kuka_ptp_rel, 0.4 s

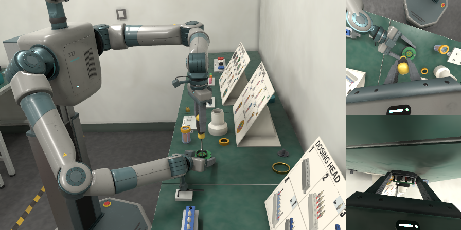R joints 40 28 -63 83 -76 41 -68, 601 46 18, 8 90 -44, -100 9 0, 91. L joints 90 16 -95 91 90 -85 -66, 615 16 189, 0 1 -100, -63 77 1, 29. Torso joints 768. Base. Camera 963 -1026 780, -37 82 -44, 93 37 -9

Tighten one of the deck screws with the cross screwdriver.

R: GRIP(81.4)
L: PTP_REL {A1 -0.49, A2 0.10, A3 0.71, A4 -0.01, A5 -0.38, A6 -0.32, A7 -28.16}
L: GRIP(0.0)
